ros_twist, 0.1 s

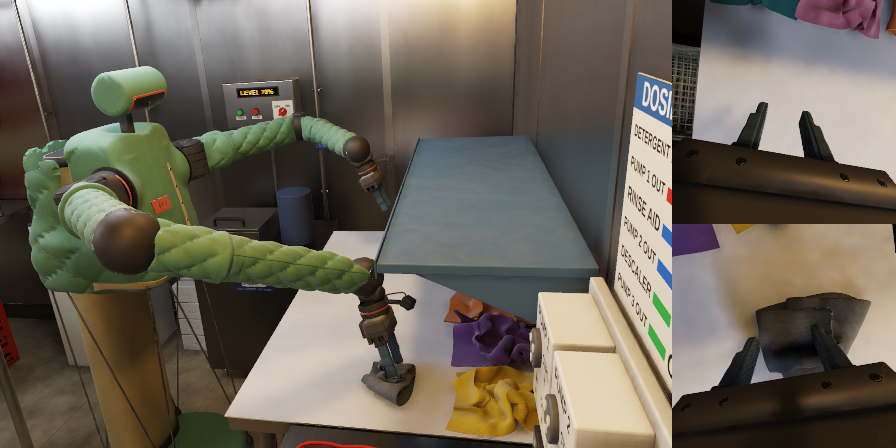R 884 -318 924, 33 -18 -93, 2 -98 20, 65. L 732 359 1069, 42 -1 -91, 0 -100 0, 40. Base. Camera 1104 -1336 1646, -29 89 -34, 96 28 -8

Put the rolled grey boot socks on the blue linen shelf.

right_twist: {linear: {x: 0.003, y: -0.006, z: -0.002}, angular: {x: -0.03, y: 0.00, z: 0.00}}
right_gripper: {position: 0.065}
left_twist: {linear: {x: 0.000, y: 0.000, z: 0.000}, angular: {x: 0.00, y: 0.00, z: 0.00}}
left_gripper: {position: 0.040}
cmd_vel: {linear: {x: 0.000, y: 0.000}, angular: {z: 0.00}}
